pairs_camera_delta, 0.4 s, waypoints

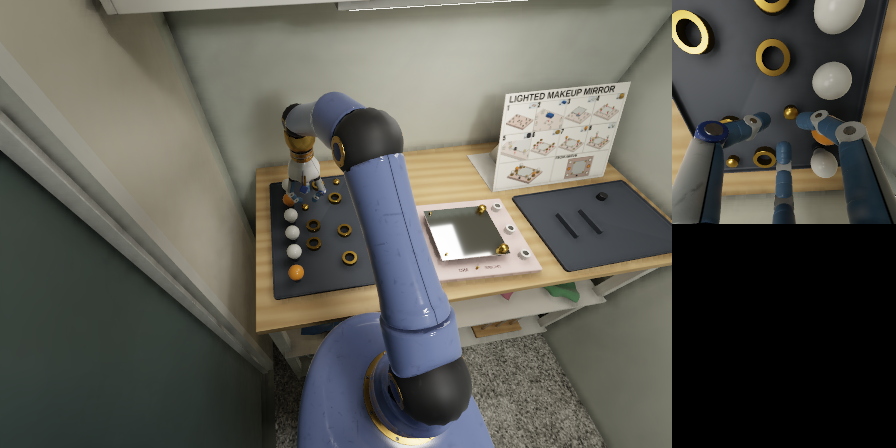R -87 -86 855, 0 61 80, -90 -34 26, 33, tips 0 -25 147, 21 12 147, -21 12 147. Base. Camera 706, 0 -60 -80

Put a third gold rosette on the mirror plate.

position x=-11 y=+9 z=+18 rotation rx=+0.4 ry=-0.2 rz=+0.2 grip=+1 index index_x=+0 index_y=+0 index_z=-1 middle middle_x=+0 middle_y=+0 middle_z=+0
